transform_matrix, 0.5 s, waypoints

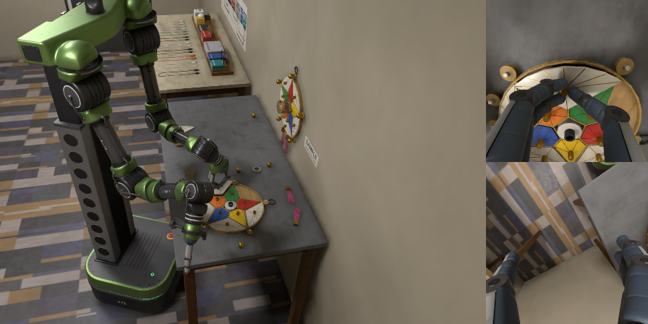R 520 -450 972, 0 0 -100, 0 100 0, 126, tips 0 -75 146, 12 74 147, -12 74 147. L 474 21 853, 0 0 -100, 82 58 0, 1, tips 0 10 144, 12 -7 146, -12 -9 146. Base. Camera 839 -1263 2110, -15 75 -64, 97 23 4
right matrix: -1.000 0.005 -0.004 0.520 0.005 1.000 0.002 -0.450 0.004 0.002 -1.000 0.972; gripper: 0.126; thumb: 0.000 -0.075 0.146; index: 0.012 0.074 0.147; middle: -0.012 0.074 0.147
left matrix: -0.579 0.815 -0.004 0.474 0.815 0.579 -0.002 0.021 0.001 -0.005 -1.000 0.853; gripper: 0.001; thumb: 0.000 0.010 0.144; index: 0.012 -0.007 0.146; middle: -0.012 -0.009 0.146
base: 0.000 0.000 0.000

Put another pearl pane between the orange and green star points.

right matrix: -1.000 0.004 -0.004 0.520 0.004 1.000 0.000 -0.450 0.004 0.000 -1.000 0.972
left matrix: -0.579 0.815 -0.003 0.475 0.815 0.579 -0.003 0.023 -0.001 -0.004 -1.000 0.851; gripper: 0.000; thumb: 0.000 0.002 0.141; index: 0.012 0.001 0.143; middle: -0.012 -0.002 0.143
